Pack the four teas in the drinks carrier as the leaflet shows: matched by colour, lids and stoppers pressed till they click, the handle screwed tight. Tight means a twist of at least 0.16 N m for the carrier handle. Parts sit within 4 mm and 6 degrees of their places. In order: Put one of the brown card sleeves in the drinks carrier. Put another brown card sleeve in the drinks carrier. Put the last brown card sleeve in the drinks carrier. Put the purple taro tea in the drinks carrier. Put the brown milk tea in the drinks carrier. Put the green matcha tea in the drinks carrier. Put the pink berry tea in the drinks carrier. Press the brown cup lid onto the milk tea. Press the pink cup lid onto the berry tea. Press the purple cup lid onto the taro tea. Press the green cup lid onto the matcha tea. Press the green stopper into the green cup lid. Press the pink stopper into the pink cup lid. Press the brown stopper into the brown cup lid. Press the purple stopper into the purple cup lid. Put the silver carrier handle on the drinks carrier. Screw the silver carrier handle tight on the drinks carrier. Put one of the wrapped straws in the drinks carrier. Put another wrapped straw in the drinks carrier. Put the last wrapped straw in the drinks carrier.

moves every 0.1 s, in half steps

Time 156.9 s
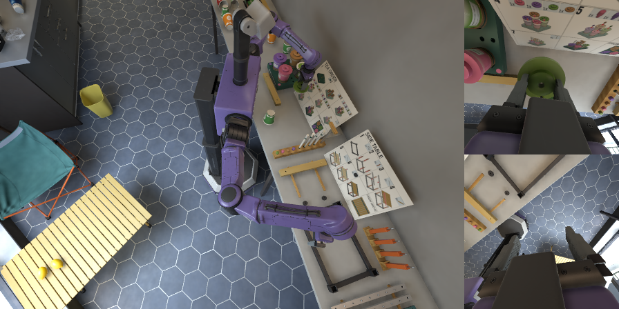C566 R571710268500600500484500401094e498688290 L606767495500600500518500402053e545702551

L532432634500506500500
L532432634502508501500
L531438631502508501500
L532458629
L531486626503506499500
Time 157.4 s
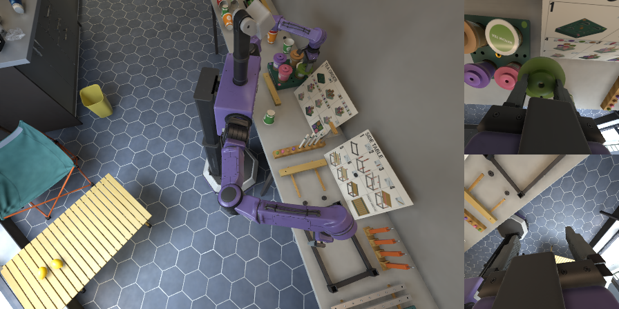C566 R571710268500600500484500401094e498688290 L613755521500600499513499401053e536703554

L530528621503506499500
L526564614501506498500
L526588607501506498500
L523598601
L519588583503504499500
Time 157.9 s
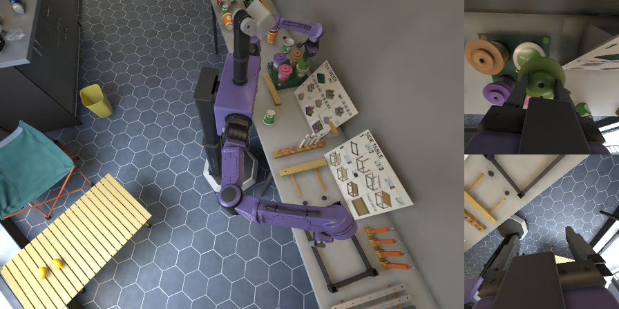C566 R571710268500600500484500401094e498688290 L618766543500600499510499400053e535704554

L515572562
L509546537
L505524519
L503508506501502498500
hold
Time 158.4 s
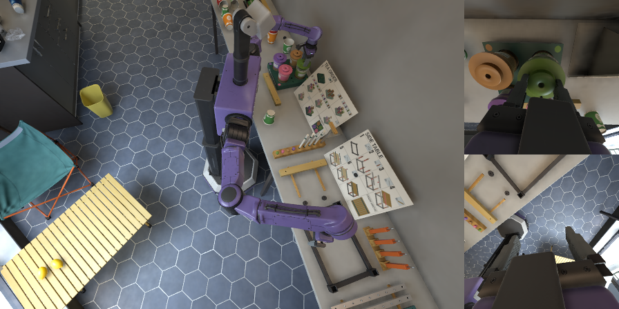C566 R571710268500600500484500401094e498688290 L620775551500600500509500400053e537704554

hold
hold
L501514498
L502524497
L502532497
L501530498
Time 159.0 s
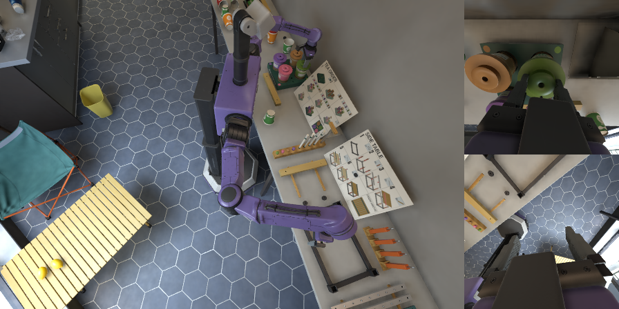C566 R571710268500600500484500401094e498688290 L620778550500600500508500400053e538704553

L500528500
L498526499
L498526499
L500524500
L500524500
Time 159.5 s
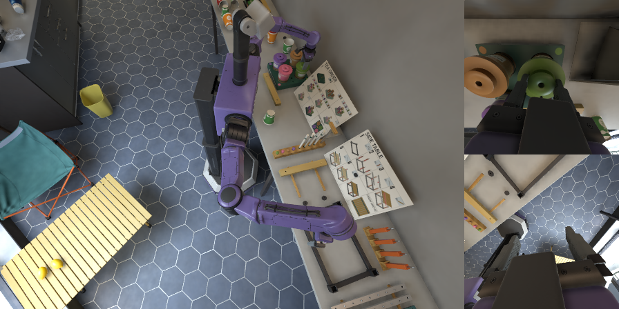C566 R571710268500600500484500401094e498688290 L620782550500600500508500400053e540704553

L500522500
L499514502
L497506501
L497500501
L498492499
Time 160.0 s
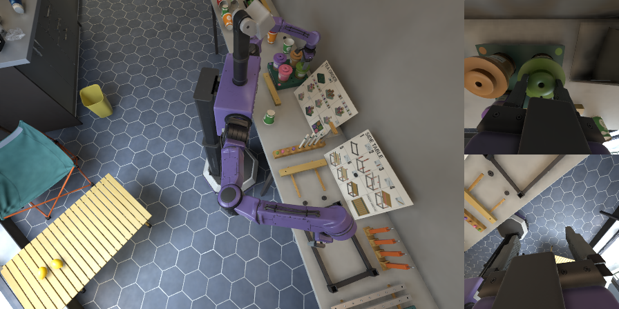C566 R571710268500600500484500401094e498688290 L620782550501600500508500400053e539704553

hold
hold
hold
hold
hold
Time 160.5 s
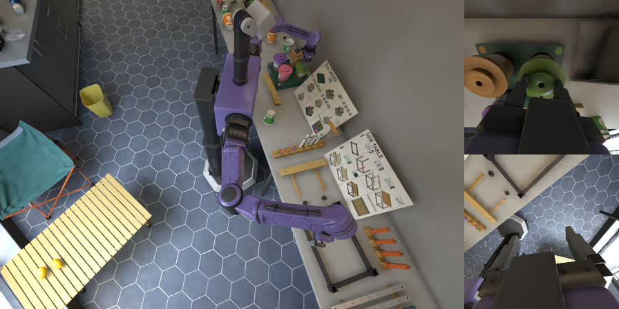C566 R571710268500600500484500401094e498688290 L620782550500600500508500400053e539704553

L500494500
L500496500
L500500500
L500504500500500500521
hold
hold
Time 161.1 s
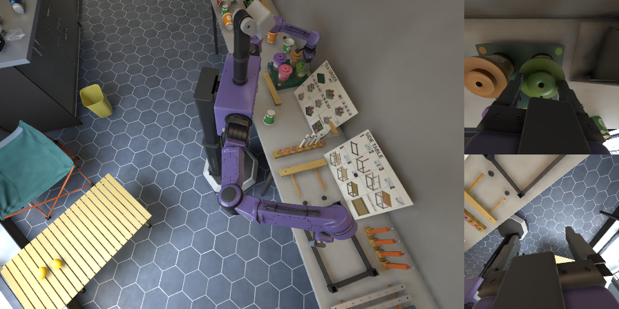C566 R571710268500600500484500401094e498688290 L620782550500600500508500400074e539704553

L498502499
hold
hold
hold
hold
L498480499
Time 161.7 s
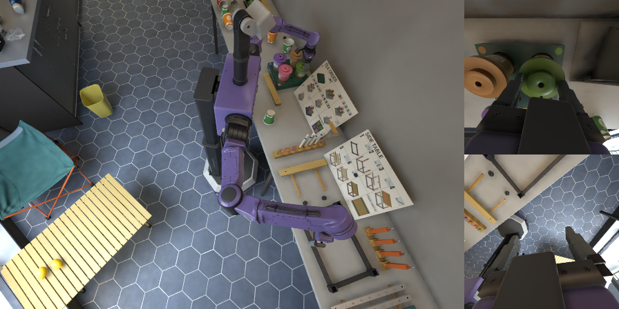C566 R571710268500600500484500401094e498688290 L620782550500600500508500400074e539704553

L499458495
L497430477500502500500
L493414457500504500500
L487418423500506500500
L482434395500510500500
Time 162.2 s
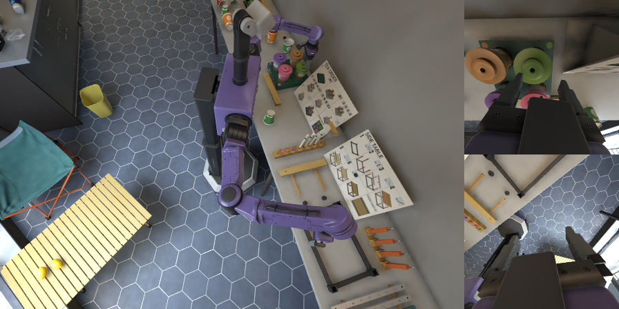C566 R571710268500600500484500401094e498688290 L619770544501600500506500400074e536704554

L476464373499512502500
L475490363499512502494
L471512358499512502500
L469524357499512502495
L467528356500514500500e539498488
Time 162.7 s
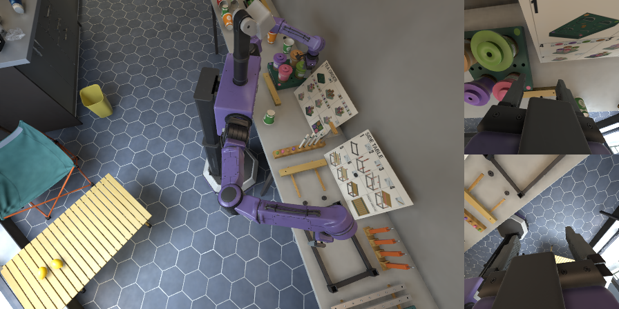C566 R571710268500600500484500401094e498688290 L614767516500600500498500400063e539703553

Re500502500 L466530358500514500495e548500484
L464532359500514500500e556500479
L462532358497512501495e563498474
L461532360497512501500e572498468
L459532359497512501495e579498460
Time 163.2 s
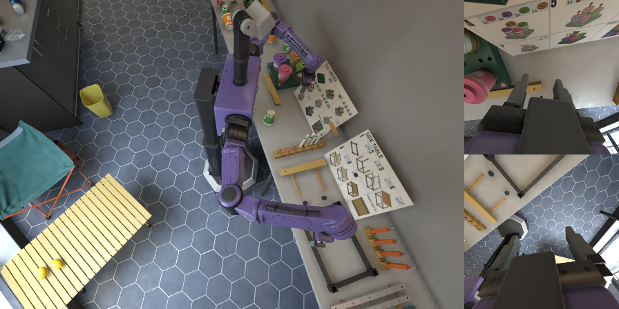C566 R571710268500600500484500401094e498689290 L607774488500600501489501401048e550702549

L458530360497514501500e584498451
L455530361498514499496e589502443
L453530362500514500500
L453530362500514500495
L450532363497512501500
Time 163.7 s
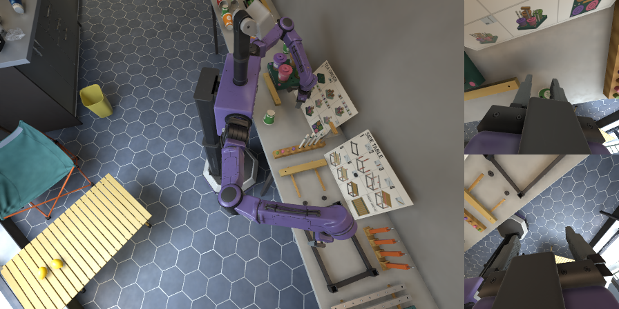C566 R571710268500600500484500401094e498689290 L598780460500600501480501402039e568702537

L450532363497512501495e588508403
L447532363497512501500e580514394
L446530365498514499500e574518383
L446530365498514499500e565524378
L443530366498514499500e556526371
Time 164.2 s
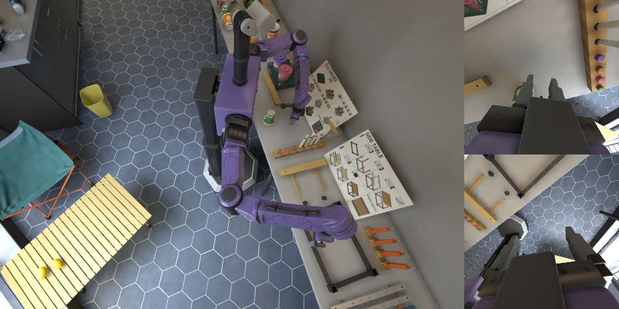C566 R571710268500600500484500401094e498688290 L588786434500600501471501404034e584704516

L442530368498512499500e546528365
L440530368498512499500e535526363
L440530368498512499500e524528359
L438530367498514499500e512532359
L436530371498514499500e501532362
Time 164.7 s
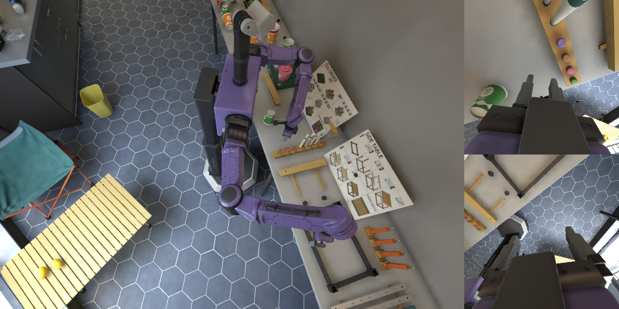C566 R571710268500600500484500401094e498689290 L576792408500600501463501407034e591710488

L439528377497512501500e490534369
L447524396497510501500e486526393
L461518420498508499500e483522417
L475512451
L489506475
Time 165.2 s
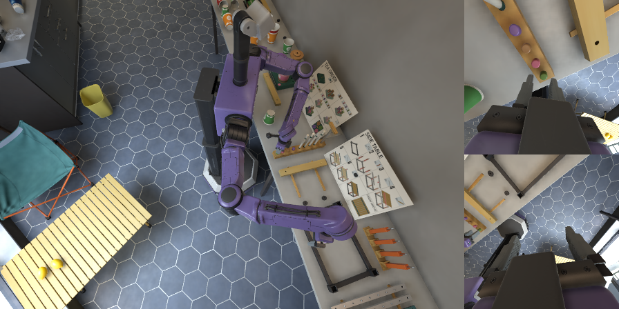C566 R571710268500600500484500401094e498689290 L567796390500600500457501409034e589715468

hold
hold
hold
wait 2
L497510501
L496522502
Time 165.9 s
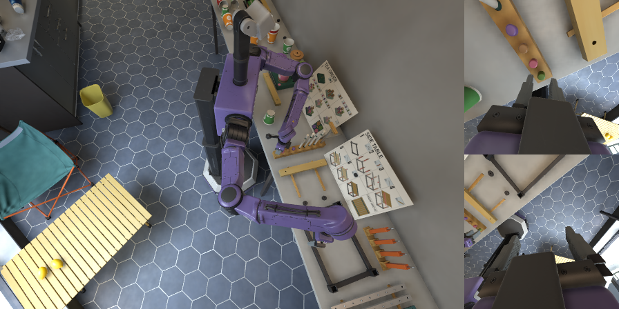C566 R571710268500600500484500401094e498689290 L567797390501600500457500410034e588715467

L496532502
L496538502
L499538502e494528499
L500534500
L500524500
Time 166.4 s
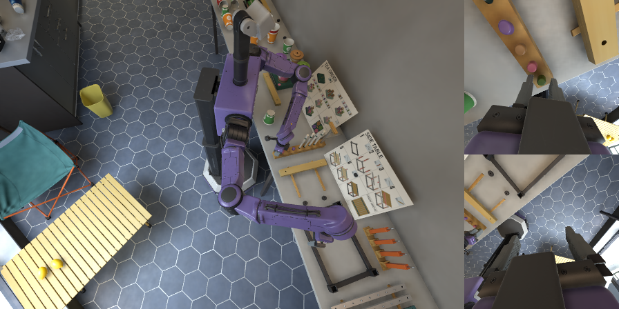C566 R571710268500600500484500401094e498689290 L566804390501600500457500410034e587720466

hold
hold
L499502502500500500475
hold
hold
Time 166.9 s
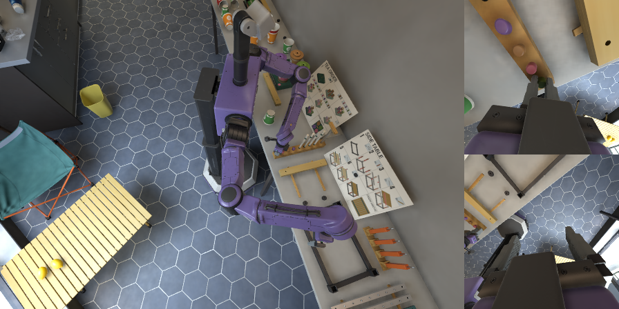C566 R571710268500600500484500401094e498689290 L566805390500600500457500410017e587721466

hold
L500498500
L500486500
L500472500
L500450500
L500436500e509464508
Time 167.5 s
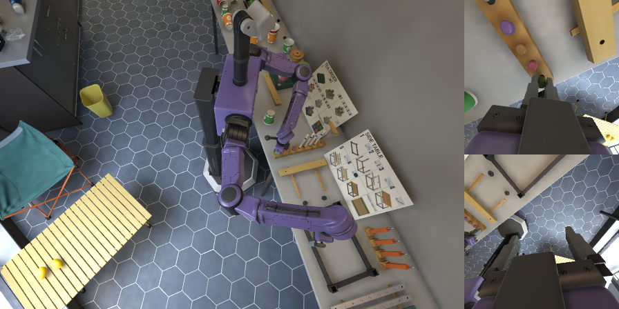C566 R571710268500600500484500401094e498689290 L566800390501600500457500410017e588718466

L500436500
L500446500
L500464500
hold
hold
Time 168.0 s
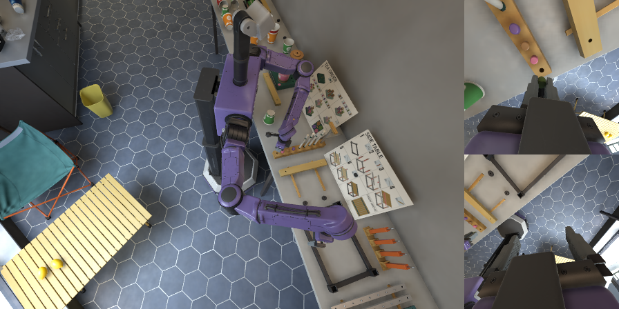C566 R571710268500600500484500401094e498689290 L566792390500600500457500410017e589712467

hold
hold
L511496518
L519494539e508496542
L536488569e513490577
L548484597e513486606
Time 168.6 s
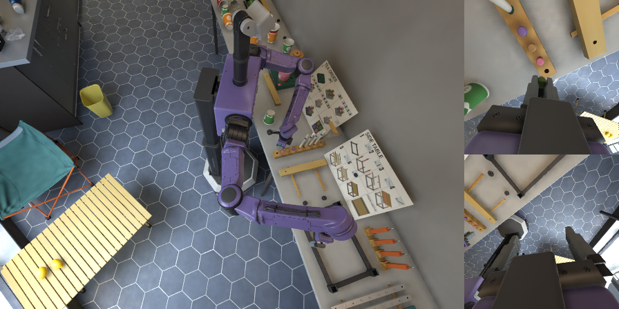C566 R571710268500600500484500401094e498689290 L569791395501600500457500410017e590711472

L559480615e508478622
L562478625e499478638
L561478630502500501500e488476636
L559478633e476478641
L559478633e465480641
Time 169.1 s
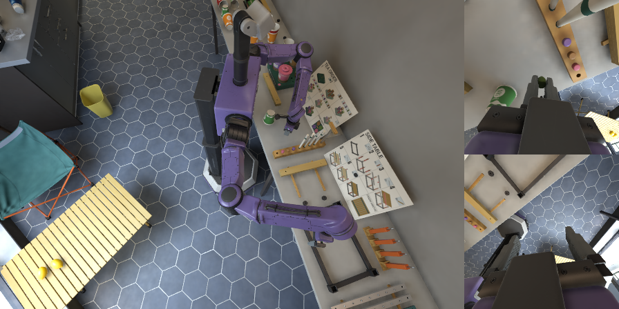C566 R571710268500600500484500401094e498689290 L581787418500600499457499410017e590707499

L558478635e453482637
L556478636e443484631
L555478638e434486623
L552478638e425484618
L552478638e418488610
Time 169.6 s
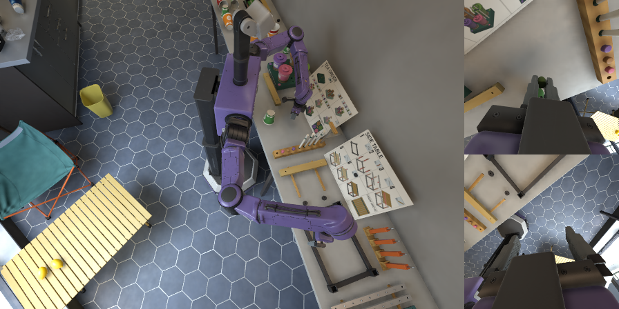C566 R571710268500600500484500401094e498689290 L591783442500600499457499410017e579704525

L549478639e413492600
L549478639e410496589
L546478640e408498579
L546478640
L544478641
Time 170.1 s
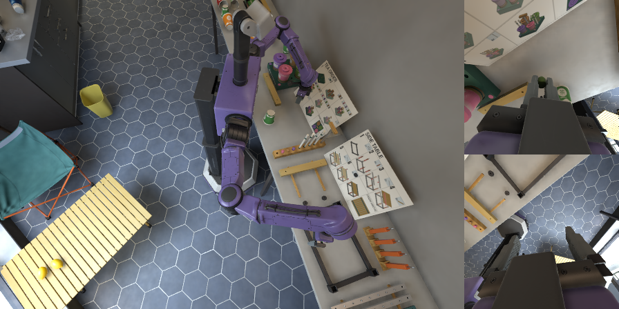C566 R571710268500600500484500401094e498689290 L601779469500600499457499410017e561703543

L541478641
L538478642
L538476642
L535478643
L535478643
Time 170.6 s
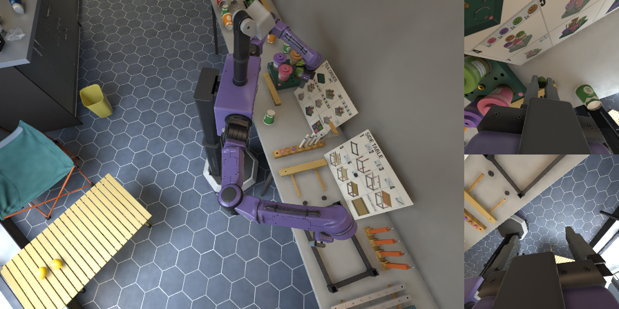C566 R571710268500600500484500401094e498689290 L610774500500600499457499410017e545703551

L534478642
L531478643
L528480643
L528482643
L527488642
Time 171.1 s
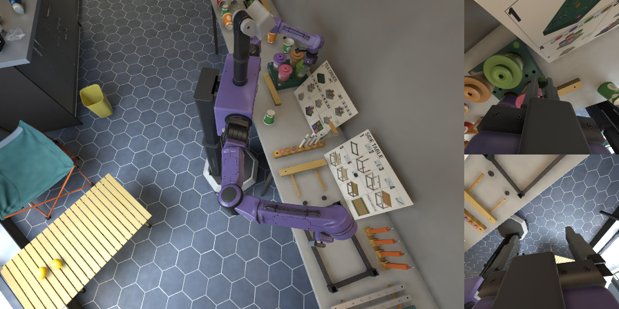C566 R571710268500600500484500401094e498689290 L616770528500600499457499410017e537704554

L523494636
L519502615
L514508589
L508510553
hold
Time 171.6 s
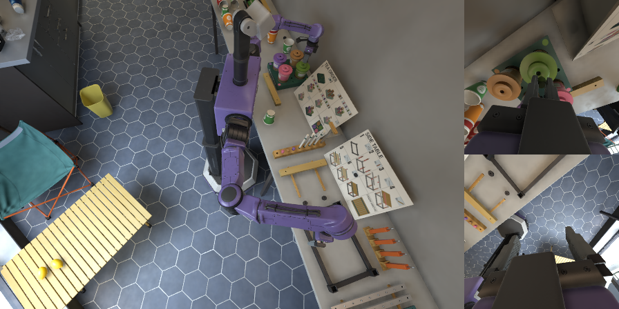C566 R571710268500600500484500401094e498689290 L620770549500600499457499410017e537704554

hold
hold
hold
L500512500
L501522498
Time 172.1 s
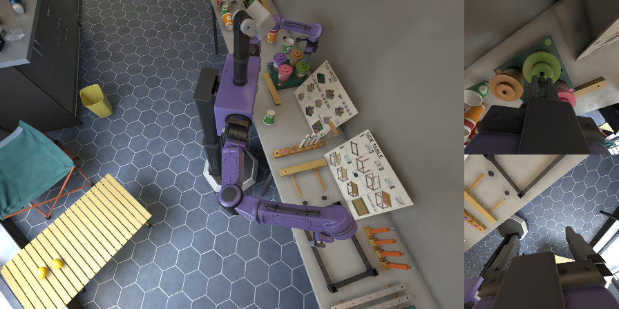C566 R571710268500600500484500401094e498689290 L620771550500600500457500410017e537704554

L501530498
L501530498
L500528500
L500528500
L499526502
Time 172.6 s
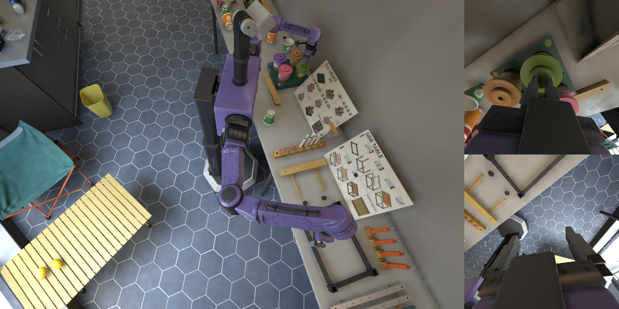C566 R571710268500600500484500401094e498689290 L620777550500600500457500410017e538704554

L500524500
L500518500
L500514500
L500510500
L499504502
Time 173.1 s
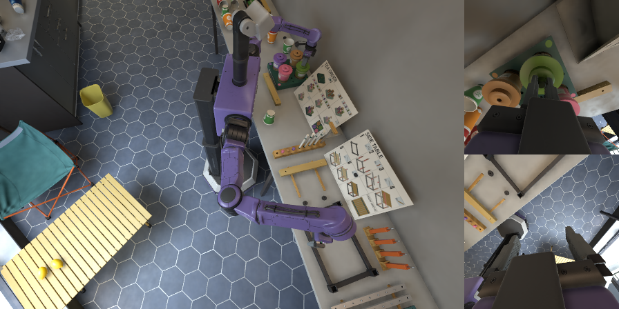C566 R571710268500600500484500401094e498689290 L620778550501600500457501410017e538704553

L499496502
L500492500
L500490500
hold
hold
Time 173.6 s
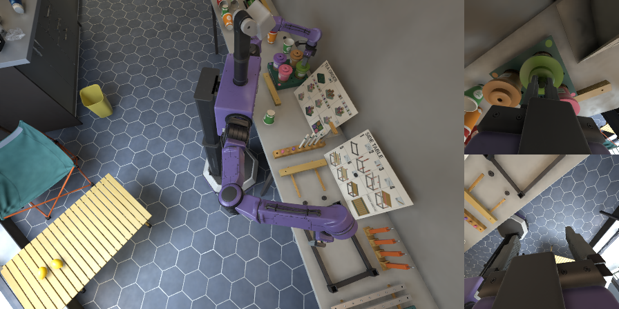C566 R572710268500600500484500401094e498689290 L620777550500600500457500410017e538705554

hold
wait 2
L498496499
L498496496
L498500496
L499504497500500500517
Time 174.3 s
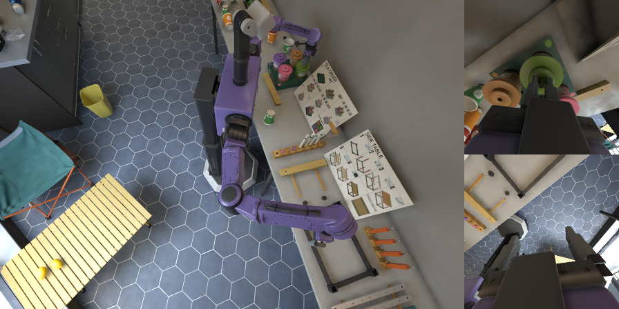C566 R572710268500600500484500401094e498689290 L620777550500600500457500410017e538704554

hold
hold
hold
hold
hold
hold
